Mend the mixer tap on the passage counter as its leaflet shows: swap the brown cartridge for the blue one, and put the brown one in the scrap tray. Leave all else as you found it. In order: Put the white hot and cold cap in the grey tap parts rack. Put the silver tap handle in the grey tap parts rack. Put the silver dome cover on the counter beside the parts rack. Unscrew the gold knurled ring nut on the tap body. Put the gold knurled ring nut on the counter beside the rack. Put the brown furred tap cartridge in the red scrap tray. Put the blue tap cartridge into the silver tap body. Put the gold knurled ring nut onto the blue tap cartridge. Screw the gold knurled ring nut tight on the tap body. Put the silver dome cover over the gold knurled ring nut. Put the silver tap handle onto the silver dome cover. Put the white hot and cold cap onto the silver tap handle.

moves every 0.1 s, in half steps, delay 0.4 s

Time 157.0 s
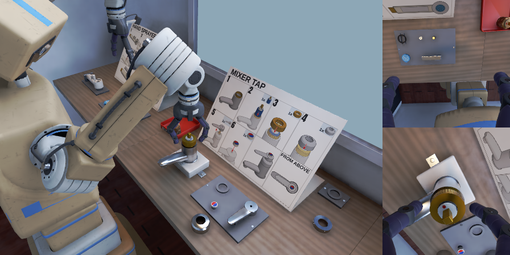C538 R498643415500600500598500519065t500459645i500540646e488552362 L438603482500600500563500422126t500575646i500426647e382541474

hold
Rt500505500i500495500
hold
Rt500505500i500495500
Rt500504500i500495500
Rt500504500i500495500
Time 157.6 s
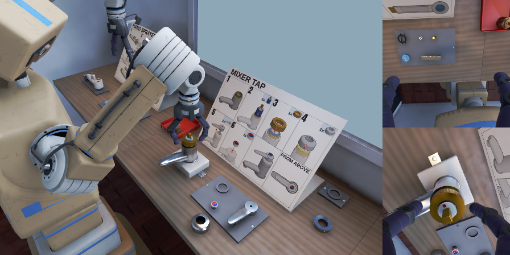C538 R498643415499600500598501521064t500459645i500540646e488552362 L438603482500600500563500422126t500575646i500426647e382541474

Rt500504500i500495500
Rt500504500i500495500
Rt500504500i500495500
Rt500504500i500501500
Rt500504500i500501500
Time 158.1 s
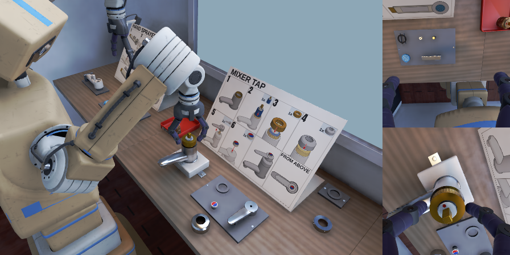C538 R498643415499600500598501521049t500467646i500533646e488552362 L438603482500600500563500422126t500575646i500426647e382541474

Rt500505499i500490498
Rt500518494i500469489
R498498500t500530487i500453477
Rt500533485i500451473
Rt500534485i500451474
Rt500533485
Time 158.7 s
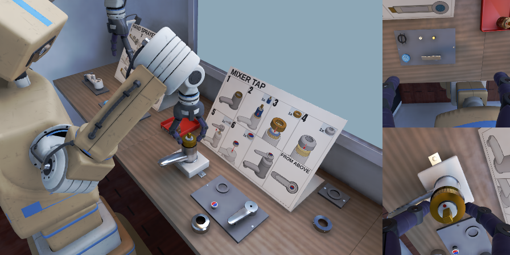C538 R498643415500600500598501521041t500472645i500530646e488552362 L438603482500600500563500422126t500575646i500426647e382541474

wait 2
R496498500500510500500
R496498500500522500500
R498498500500538500500
R498498500500552500500
R498498500500574500500
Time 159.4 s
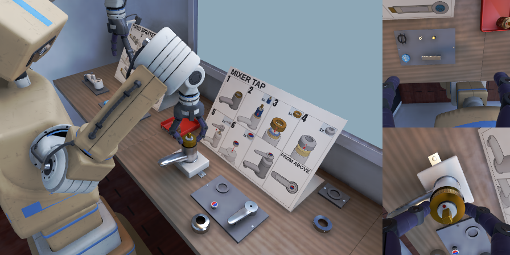C538 R498643415500600500598501518039t500473645i500529646e488552362 L438603482500600500563500422126t500575646i500426647e382541474

R498498500500594500500
R498498498500600500500
R498498498500602500500
R500498498500604500500
R500498498500602500500
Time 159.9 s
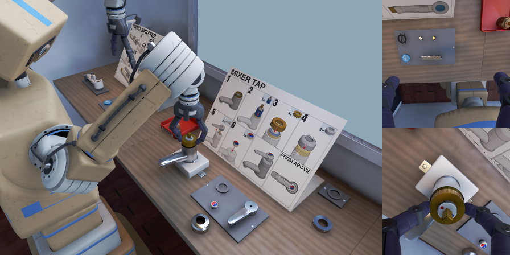C538 R498643416499600500592501462039t500473645i500529646e491554362 L438603482500600500563500422126t500575646i500426647e382541474

R498498498498604500500
R498498496498606500500
R500498496500602500500e506510504
R500498496500604500500e498498502
R498498494500604500500
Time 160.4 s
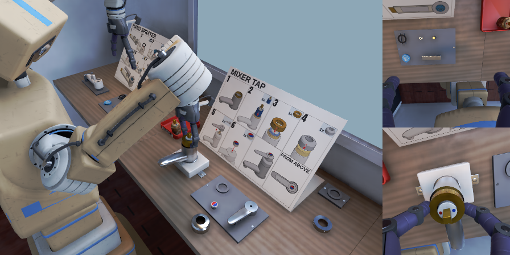C538 R498643416499600500523501403039t500473645i500528646e494558362 L438603482500600500563500422126t500575646i500426647e382541474

R498498494498604500500e500502504
R498498494498602500500e494496506
R498498494498604500500
R496498494500604500500e500502504
R496498494500604500500e498498504
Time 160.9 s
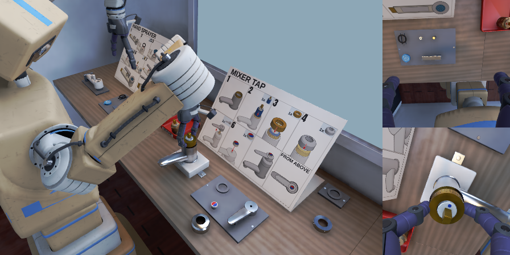C538 R498643416500600501434501425039t500473645i500528646e495559362 L438603482500600500563500422126t500575646i500426647e382541474

R496496494498604500500
R494496494498602502500e500502506
R494496494500602500500e498500504
R494496494500602500500
R494496494500604502500e498500504
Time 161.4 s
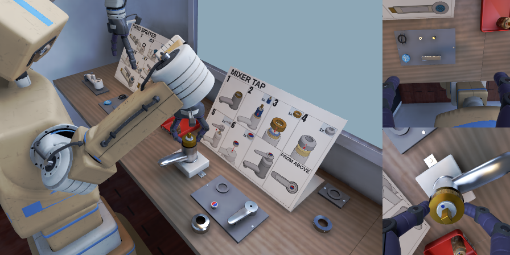C538 R498643416501600501401501511039t500473645i500528646e495559362 L438603482500600500563500422126t500575646i500426647e382541474

R494496496500604502500
R492496496498604500500e498500506
R494496496498602500500e494496506
R494496496500602500500
R494496496500604500500e500500502
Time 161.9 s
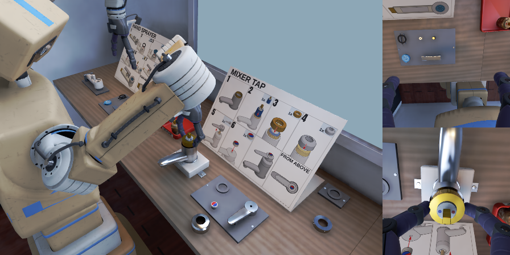C538 R499643416501600500452500587039t500473645i500528646e495559362 L438603482500600500563500422126t500575646i500426647e382541474

R494496498500602502500e496496504
R494496498500600502500
R494496498500582500500
R494496498500556500500
R494496498500528500500
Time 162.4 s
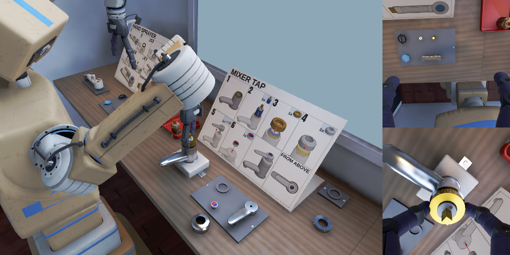C538 R498643415500600500542500591039t500473645i500529646e494559362 L438603482500600500563500422126t500575646i500426647e382541474

hold
hold
Rt500526490i500461483
Rt500509498i500485497
Rt500499500i500501500
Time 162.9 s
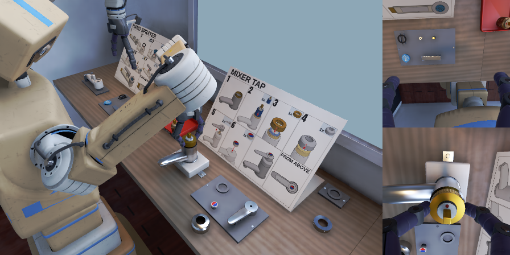C538 R498643415500600500578500563039t500473645i500529646e496561362 L438603482500600500563500422126t500575646i500426647e382541474

Rt500497500i500503500
Rt500495500i500504500
R496498500500500500500t500487500i500509499
Rt500490501i500510500
Ri500506500
Ri500501500
R498496500t500499500i500499500
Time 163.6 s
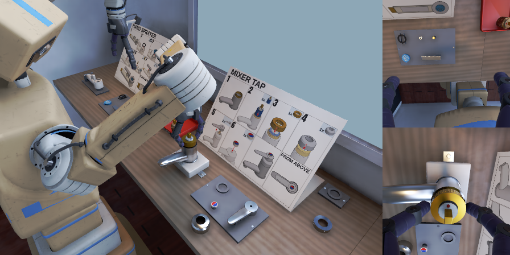C538 R498643415500600500578500563052t500467645i500535647e496561362 L438603482500600500563500422126t500575646i500426647e382541474

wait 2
R498498500500496500500
R498498500500476500500
R498498498500452500500e492492504
R498496498500426500500
R498496498500406500500
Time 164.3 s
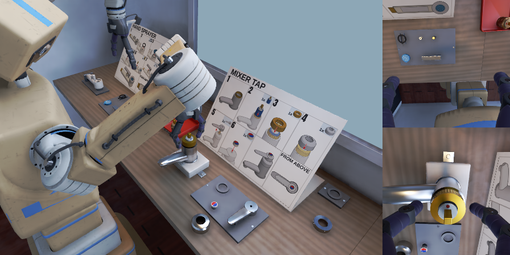C538 R498643415500600500577500563064t500459646i500540647e496560362 L438603482500600500563500422126t500575646i500426647e382541474

R498498498500400500500
R498498500500398500500e486486505
R498496500500394500500
R496496500500396500500
R498498500500396498500
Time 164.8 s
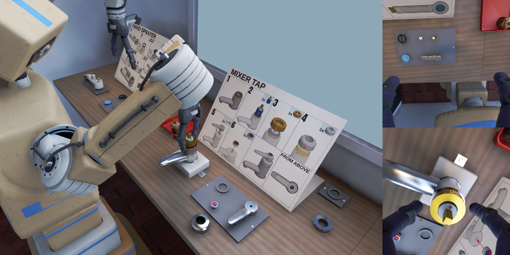C538 R498643415500600500528500596064t500459646i500540647e494558362 L438603482500600500563500422126t500575646i500426647e382541474

R498498498500394498500
R498498498500396500500e498498504
R496498500500396500500e506506504
R498498500500394500500
R498496500500396500500
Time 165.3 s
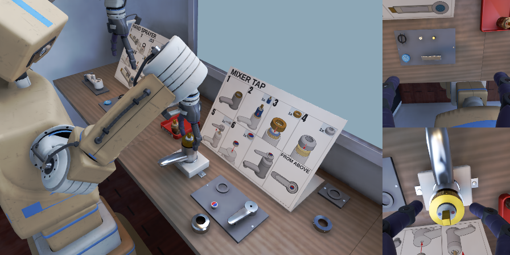C538 R498643415501600500436501577064t500459646i500540647e491555362 L438603482500600500563500422126t500575646i500426647e382541474

R498496500500396500500e502504504
R496498498500396500500
R498498498500394500500e504506502
R498496500500396500500
R496496500500394500500
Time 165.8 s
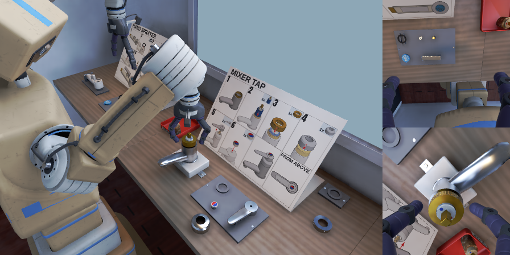C538 R498643416500600500400500491064t500459646i500540647e491555362 L438603482500600500563500422126t500575646i500426647e382541474

R496496500500394498500e502502502
R496496498502396500500
R498498498500394500500e504506502
R498498498500394500500
R498498500500394500500e500502504
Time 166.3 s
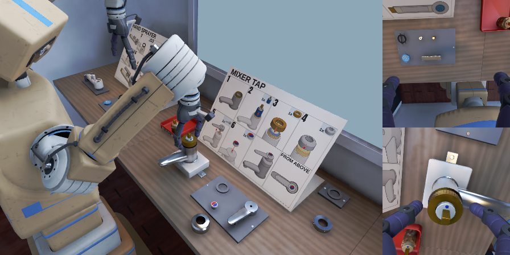C538 R498643416500600500451500413064t500459646i500540647e491555362 L438603482500600500563500422126t500575646i500426647e382541474

R498496500500394500500
R498498500500396500500
R498496500500394500500e504504504
R498496498500398500500
R498498498500396500500
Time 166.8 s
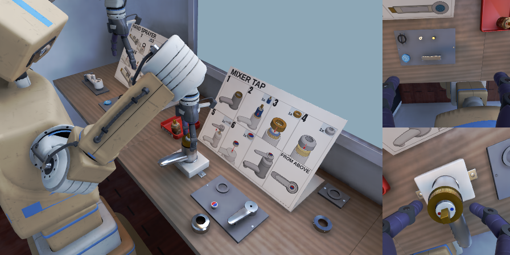C538 R498643416499600500544500410064t500459646i500540647e491555362 L438603482500600500563500422126t500575646i500426647e382541474

R498498498502400500500
R496498498502418500500
R496498500500444500500
R498498500500470500500
hold
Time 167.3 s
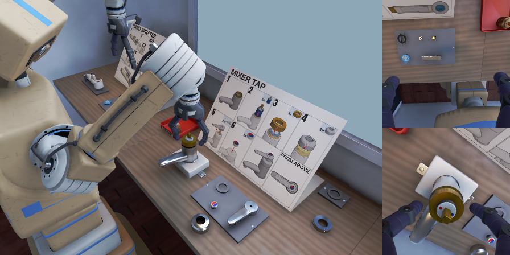C538 R498643415499600499599500486064t500459646i500540647e490553362 L438603482500600500563500422126t500575646i500426647e382541474

hold
hold
hold
Rt500505500i500495500
hold
